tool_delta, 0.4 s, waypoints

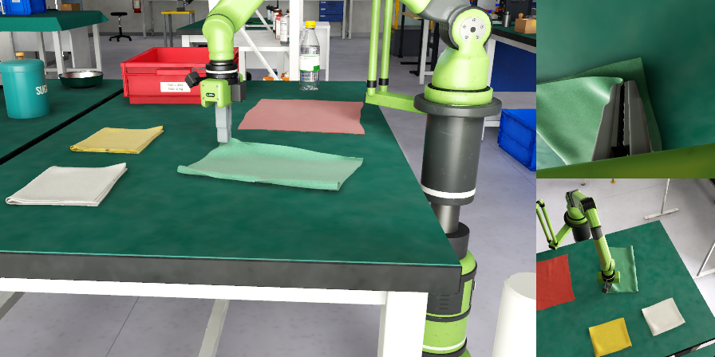R -91 320 1109, 1 100 0, 34 0 94, 2. Camera 340, 0 34 94, 100 1 0

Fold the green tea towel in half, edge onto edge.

R503503512500500501498
